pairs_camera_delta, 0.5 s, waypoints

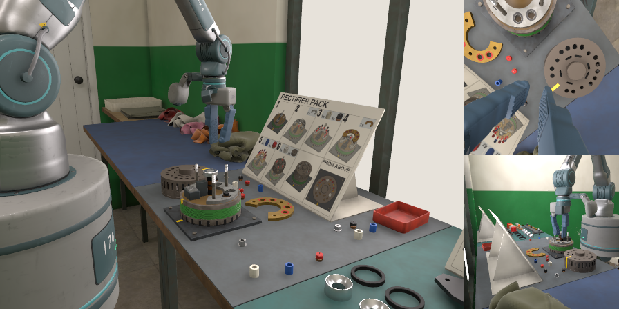R -49 -44 1053, 0 96 27, -85 -14 50, 20. Camera 399, 0 -96 -27

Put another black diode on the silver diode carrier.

position x=-9 y=+30 z=+78 rotation rx=+0.4 ry=-3.3 rz=-0.8
